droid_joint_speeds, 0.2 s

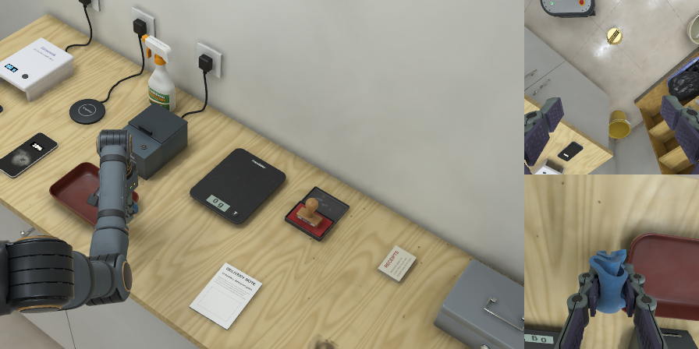R joints 25 14 75 13 -101 35, 542 -317 77, -1 0 -100, 62 78 -1, 23. L joints -2 134 119 129 -69 22, 403 338 398, 0 0 -100, 0 100 0, 106. Torso joints 899. Camera -559 -385 1431, 65 -16 -74, -15 -99 7

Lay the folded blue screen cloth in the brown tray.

[0.66, -0.40, -0.96, -0.38, 0.35, 0.31, 0.79, 0.02, -0.03, 0.01, -0.02, -0.02, 0.02, 0.00, 0.000]
